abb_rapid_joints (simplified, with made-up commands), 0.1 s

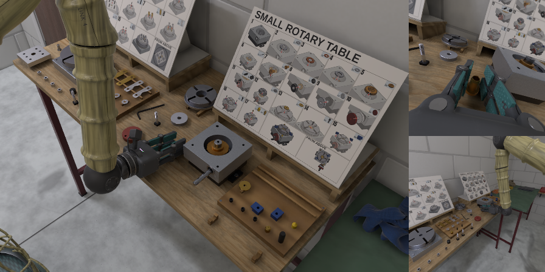R joints 120 12 -19 131 163 -89 7, 665 -424 897, 96 -8 -25, -8 -100 0, 26. Torso joints 657. Base. Camera 181 -946 1650, 53 45 -71, 65 -76 0
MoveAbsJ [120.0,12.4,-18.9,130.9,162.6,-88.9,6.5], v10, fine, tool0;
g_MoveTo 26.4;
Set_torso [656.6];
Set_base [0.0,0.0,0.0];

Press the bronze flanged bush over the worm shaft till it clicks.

g_MoveTo 9.3;
Set_base [0.1,0.0,0.0];
